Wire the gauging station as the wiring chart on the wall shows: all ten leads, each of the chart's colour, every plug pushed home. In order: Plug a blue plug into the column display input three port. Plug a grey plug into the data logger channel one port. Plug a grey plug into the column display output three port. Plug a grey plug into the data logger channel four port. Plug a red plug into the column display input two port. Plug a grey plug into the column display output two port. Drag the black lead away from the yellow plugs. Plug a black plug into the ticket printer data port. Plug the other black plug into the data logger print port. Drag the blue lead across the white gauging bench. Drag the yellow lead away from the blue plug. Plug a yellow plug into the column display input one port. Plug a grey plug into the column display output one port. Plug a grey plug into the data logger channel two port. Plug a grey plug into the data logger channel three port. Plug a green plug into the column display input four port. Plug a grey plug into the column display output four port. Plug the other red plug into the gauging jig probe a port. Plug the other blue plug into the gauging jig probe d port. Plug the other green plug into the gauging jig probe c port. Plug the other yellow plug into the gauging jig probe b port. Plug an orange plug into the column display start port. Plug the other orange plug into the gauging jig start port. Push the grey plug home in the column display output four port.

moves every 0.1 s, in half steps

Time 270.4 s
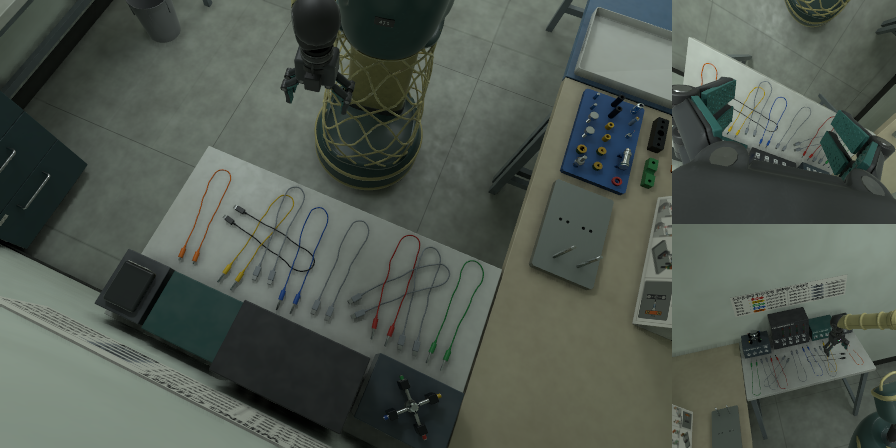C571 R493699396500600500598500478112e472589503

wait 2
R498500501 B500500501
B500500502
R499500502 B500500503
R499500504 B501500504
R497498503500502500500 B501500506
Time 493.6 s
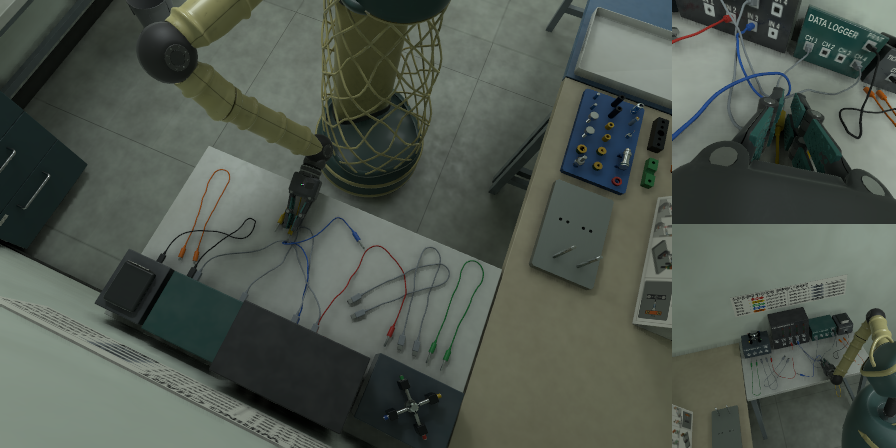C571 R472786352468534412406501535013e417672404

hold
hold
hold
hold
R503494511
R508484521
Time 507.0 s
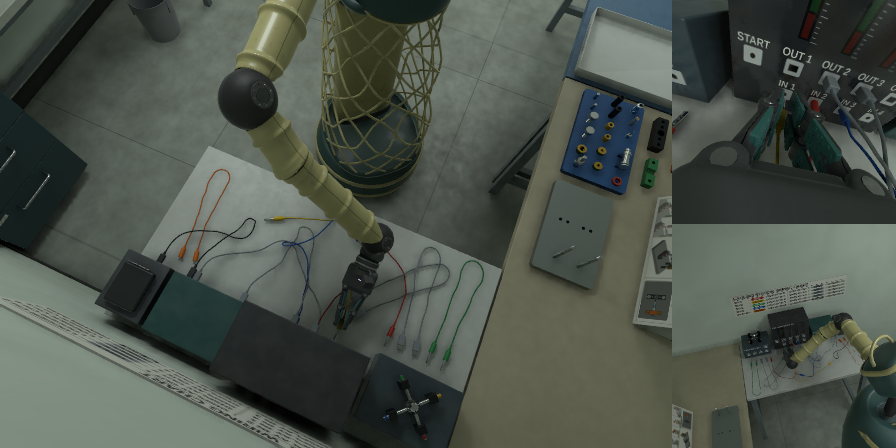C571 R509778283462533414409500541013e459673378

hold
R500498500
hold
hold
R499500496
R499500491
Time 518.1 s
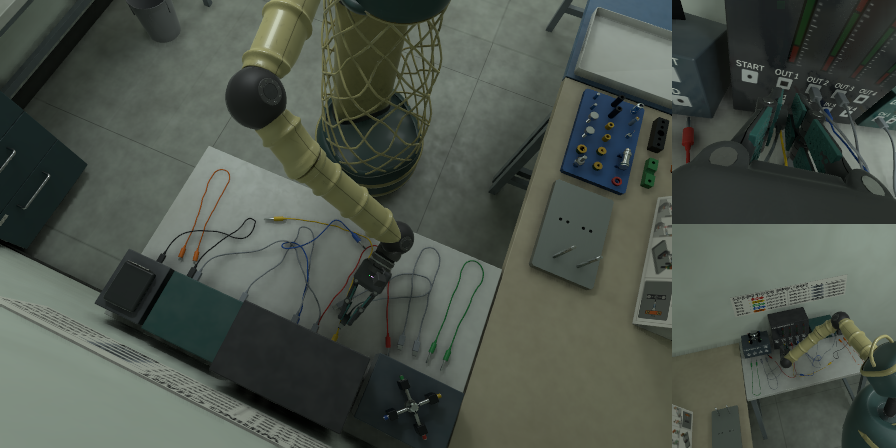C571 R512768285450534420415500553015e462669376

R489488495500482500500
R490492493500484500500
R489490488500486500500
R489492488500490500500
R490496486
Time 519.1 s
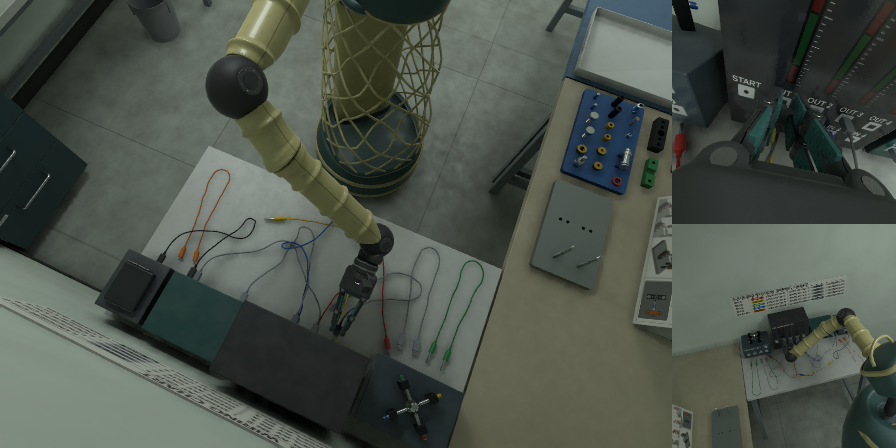C571 R506765278462534414409500541015e455665379

hold
hold
R499500496
R497500489
R497500489
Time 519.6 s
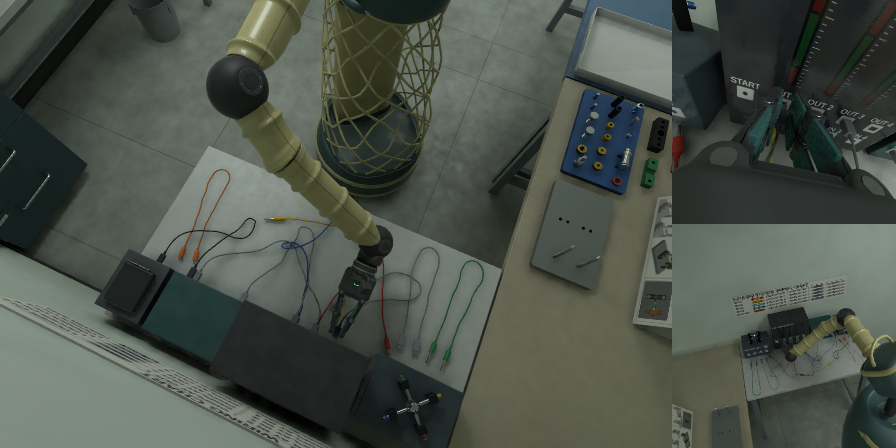C571 R506766277462534414409500541015e456666379

R499500491
R500498494
R499496496
R499498496
hold
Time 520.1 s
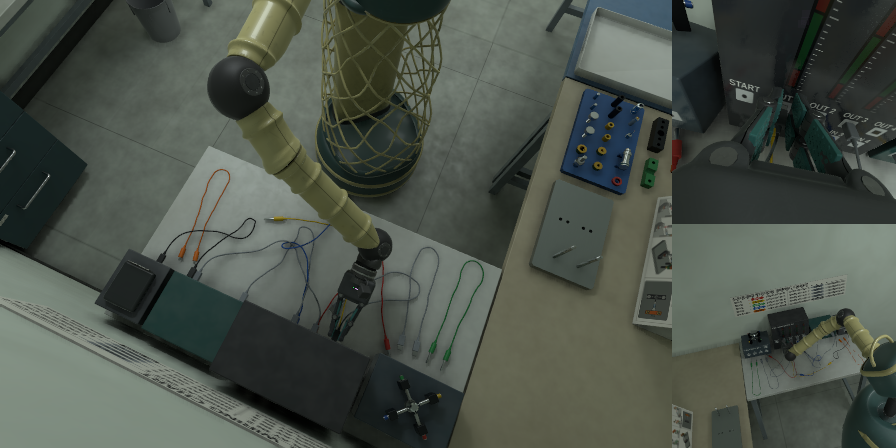C571 R506766275462534414409500541015e456666378

hold
R497498495
R495498490
R495498488
R495498488
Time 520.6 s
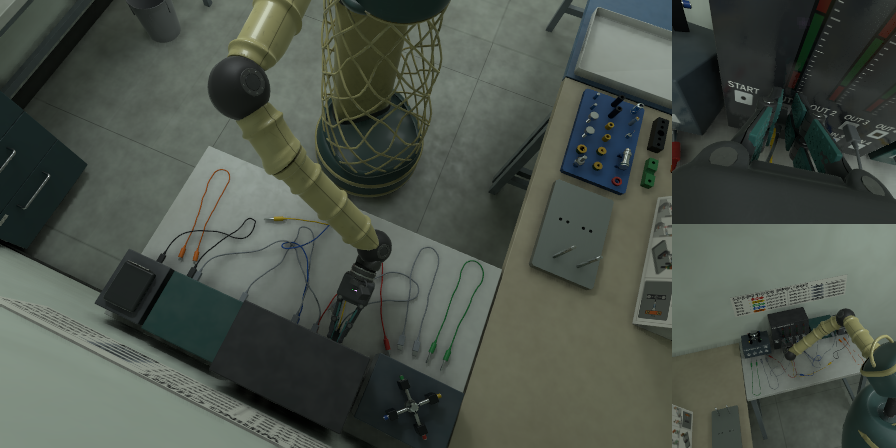C571 R505766274462534414409500541015e456666378

R495498484
R493498483
R494498486
hold
hold
R498498493
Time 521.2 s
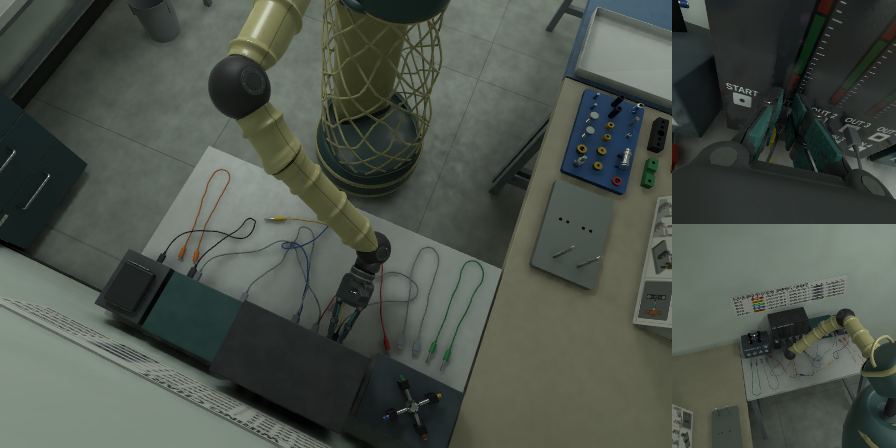C571 R505766273462535414409500541015e456666378

R499498498
R501498502
R503498505
hold
R503498505
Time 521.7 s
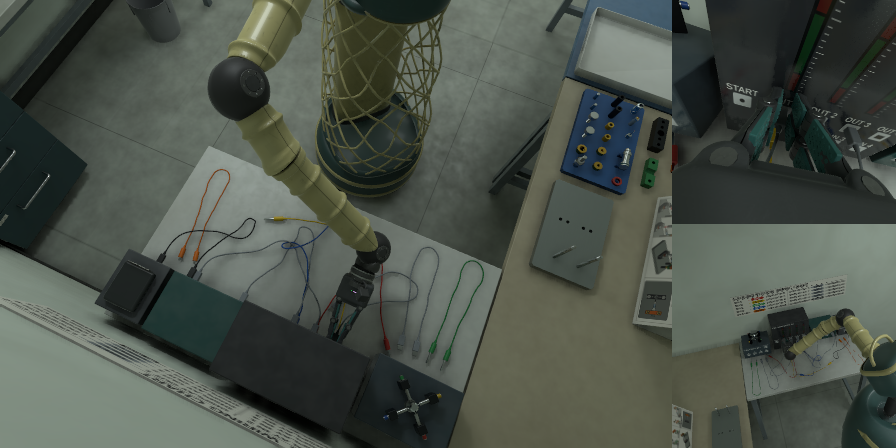C571 R505766273462534414409500540015e456666378

hold
hold
R503498505500500500514
R503498505500500500512
hold
hold
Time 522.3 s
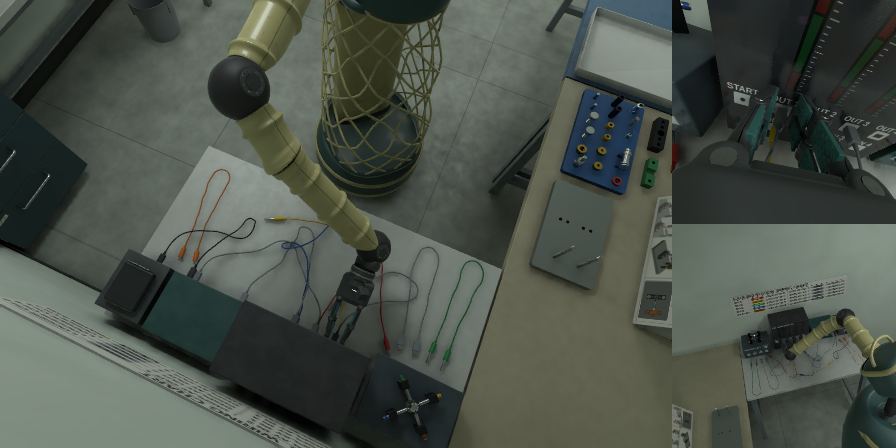C571 R505766274462534414409500540027e456666378

R505496506
R509488517
R514482529
R519480539
R517484534
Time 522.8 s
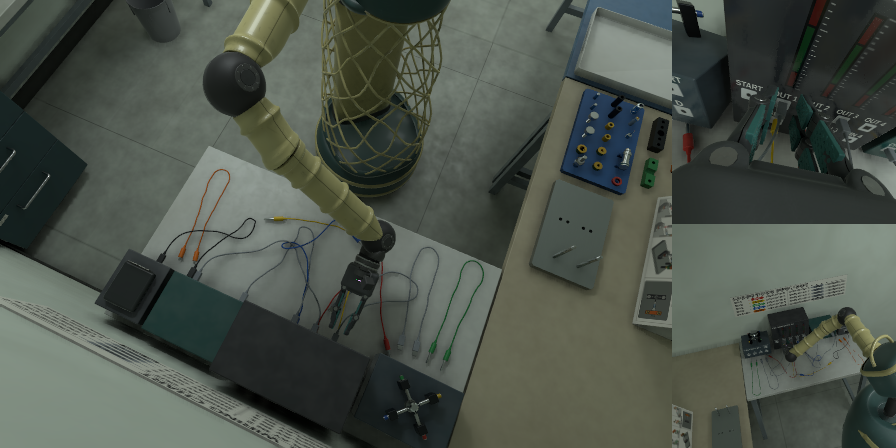C571 R508762281462534414408500540027e454664379

hold
R501498502
hold
R502498501
R510494514500506500500
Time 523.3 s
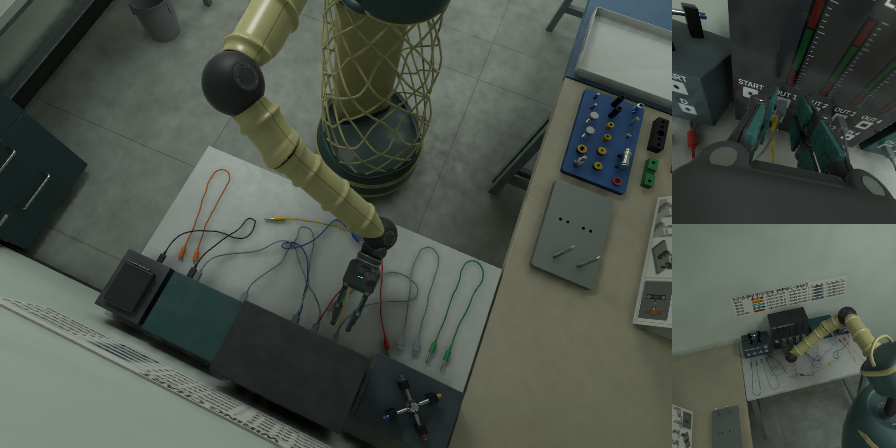C571 R509762282461534414409500541027e454663379

R522492536500514500500
R535492550500520500500
R538494553500522500500
R536498547500522500473
R526504537502520501500
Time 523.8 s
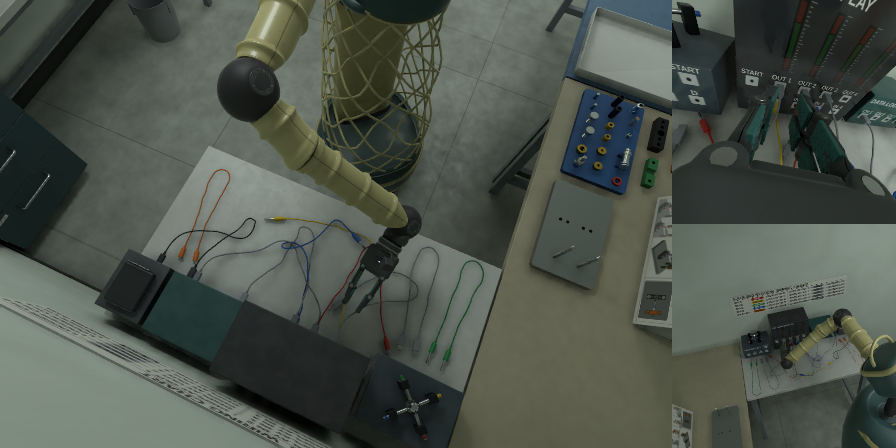C571 R517761294447534422417500556021e461664377

R518510524502520501500
R509514511500518500500
R507516504500516500500
R504514501500516500500
R503514503499514502500
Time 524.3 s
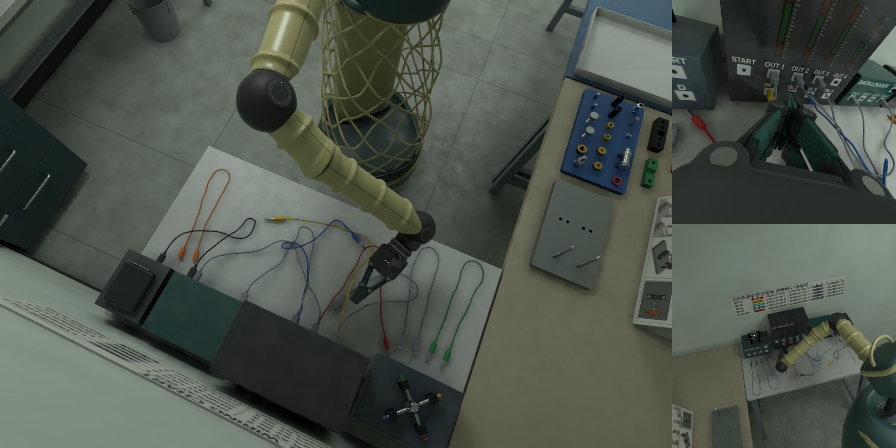C571 R519765296436535432427500568000e469669374

R503512503499512502500
R503510503500510500500
R502508501500508500500
R502506501500506500500
R502508501500506500500
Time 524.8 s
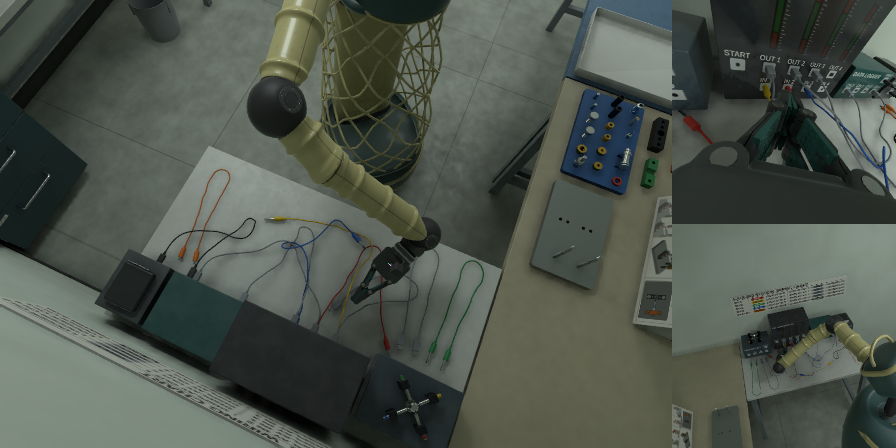C571 R519767296430534437433500574000e473673373

R502506501500506500500
hold
hold
hold
hold
R501508502
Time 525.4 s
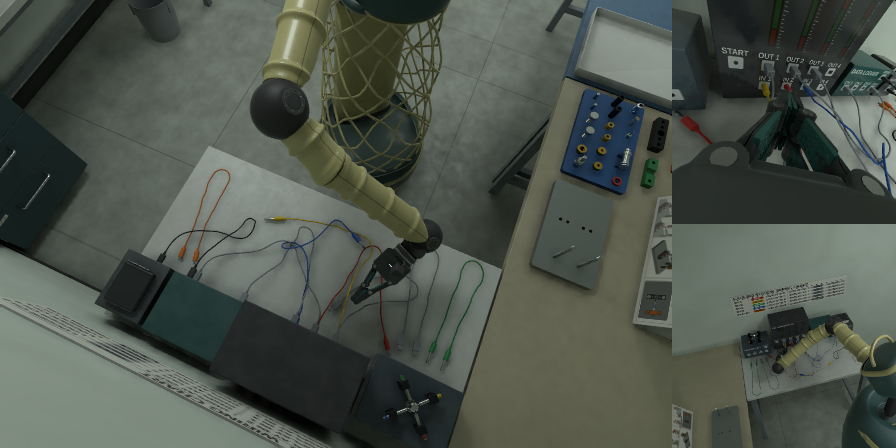C571 R519768296429534438434500575000e475674373

R501518502
R499528502
R500532500
R502532501
R502532501
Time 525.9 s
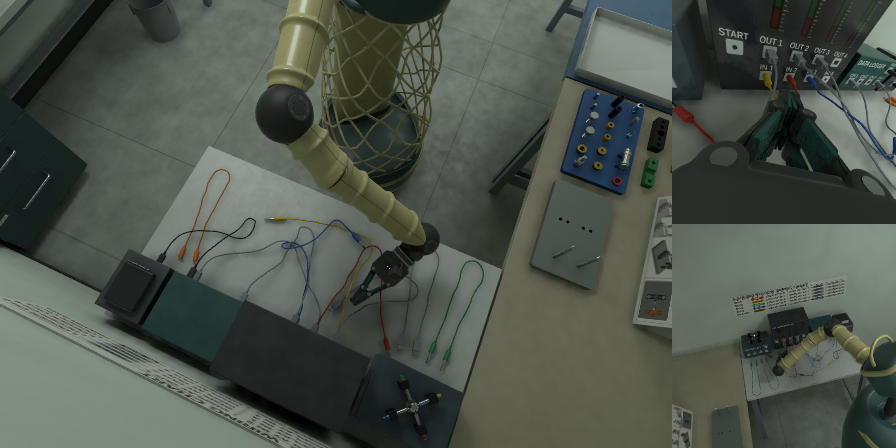C571 R519775296429534438434500576000e477678373

R501532502
R497530503
R489522503
R479514502500500500525
R470504501
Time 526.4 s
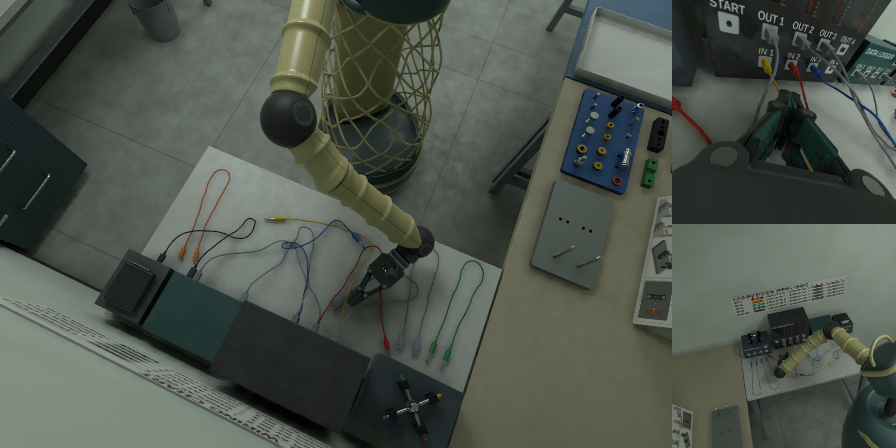C571 R517782297429534438435500576000e478683373

R468500501
R470498501
R477498501
R479498502
R483498501
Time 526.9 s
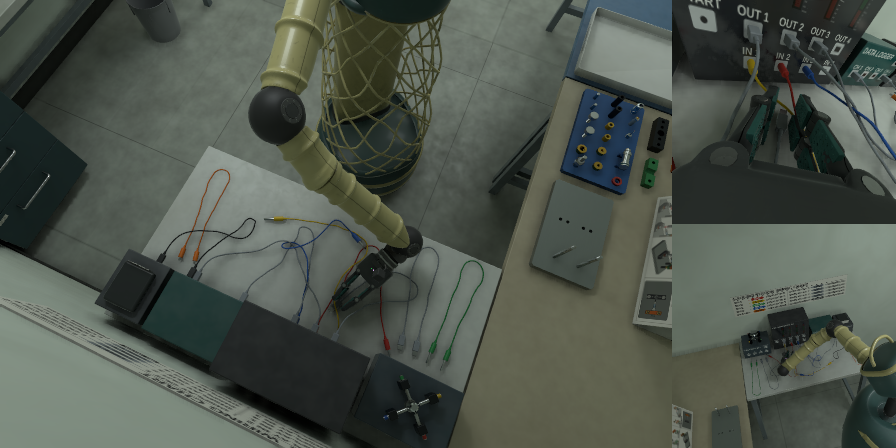C571 R509782297429534438434500576025e472681375

hold
hold
hold
R499500502
hold
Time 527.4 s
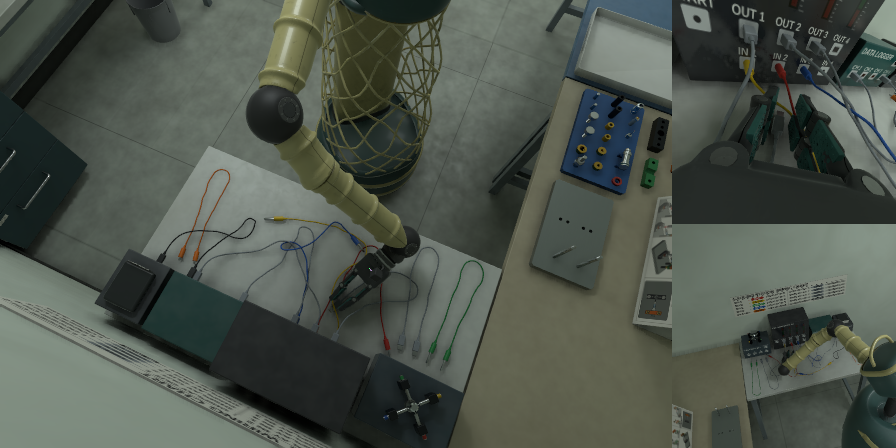C571 R508782297429534438434500576025e471681375

R500504500
R502510501
R500514500
R500512500
R500510500
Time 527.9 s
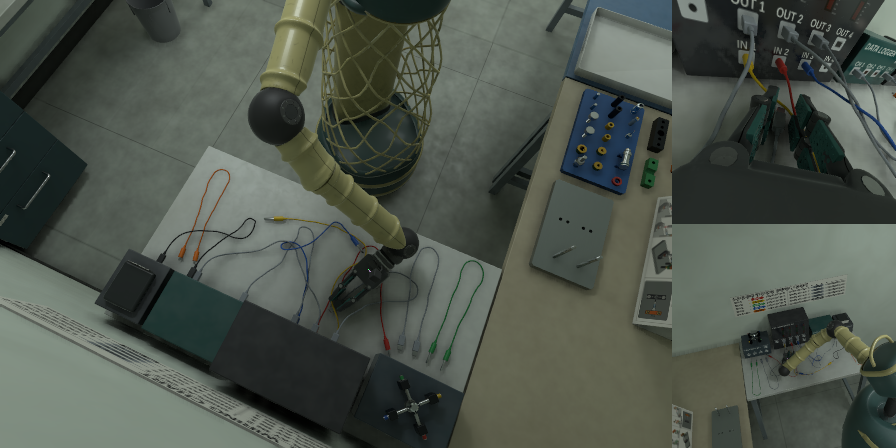C571 R508785297429534439435500576025e472683375

R499508502
R499506502
hold
hold
R500500500500500500483
